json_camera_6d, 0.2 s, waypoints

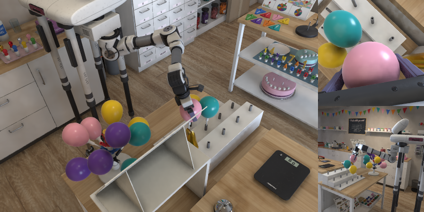R 156 22 1304, 38 62 69, 17 68 -71, 105. Base. Camera 2004, -5 -71 -70
{"arm": {"position": [0.156, 0.022, 1.304], "rotation": [0.909, -0.389, -0.149, 0.174, 0.680, -0.712], "gripper": 0.105}, "base": [0.000, 0.000, 0.000]}

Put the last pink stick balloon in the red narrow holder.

{"arm": {"position": [0.112, -0.002, 1.286], "rotation": [0.942, -0.263, -0.211, 0.026, 0.680, -0.733], "gripper": 0.100}, "base": [0.000, 0.000, 0.000]}
